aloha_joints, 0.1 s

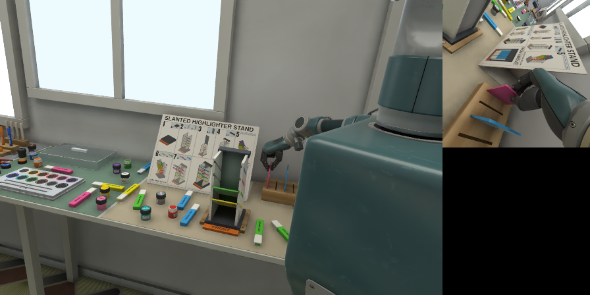R joints 81 75 -97 59 123 -42 -67, 567 -584 119, 14 -22 -97, 87 49 1, 0, tips 15 41 124, 24 53 125, 6 53 125, -10 40 61, -20 39 55. Torso joints 707. Base. Camera 0 347 542, 63 -71 -32, -72 -69 8
[1.420, 1.316, -1.689, 1.024, 2.146, -0.740, -1.161, 0.00, 0.015, 0.041, 0.124, 0.024, 0.053, 0.125, 0.006, 0.053, 0.125, -0.010, 0.040, 0.061, -0.020, 0.039, 0.055, 0.707, 0.000, 0.000, 0.000]

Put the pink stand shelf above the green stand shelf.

[1.422, 1.316, -1.690, 1.025, 2.142, -0.740, -1.157, 0.00, 0.023, 0.084, 0.093, 0.017, 0.028, 0.111, 0.004, 0.030, 0.109, -0.010, 0.040, 0.059, -0.021, 0.039, 0.053, 0.707, 0.000, 0.000, 0.000]
